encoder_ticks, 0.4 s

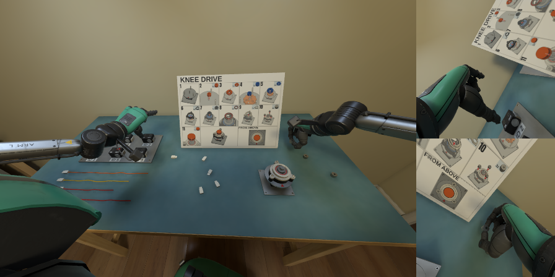R joints 105 40 -110 93 66 -45 49, 609 -111 57, 3 1 -100, 95 31 3, 4, tips 18 33 106, 18 59 108, 7 45 63, -10 43 56, -22 42 51. L joints 54 114 -76 134 -31 -34 102, 459 436 132, 63 32 -70, -77 24 -59, 69, tips 15 12 123, 15 -101 125, 7 -43 75, -10 -40 66, -21 -39 60. Torso joints 243. Base. Head 22 36. Camera 136 33 451, 67 30 -68, 37 -93 -5
3241,2502,794,3103,2802,1538,2602,4,18,33,106,18,59,108,7,45,63,-10,43,56,-22,42,51,2664,3343,1188,3572,1691,1665,3212,69,15,12,123,15,-101,125,7,-43,75,-10,-40,66,-21,-39,60,243,0,0,2048,2298,2457

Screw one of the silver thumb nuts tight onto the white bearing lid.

3311,2650,790,3400,2722,1426,2742,0,18,36,104,19,53,105,7,45,63,-11,43,56,-21,41,52,2664,3343,1188,3573,1692,1665,3211,70,15,12,123,15,-105,124,7,-43,75,-10,-40,66,-21,-39,60,243,0,0,2048,2298,2457
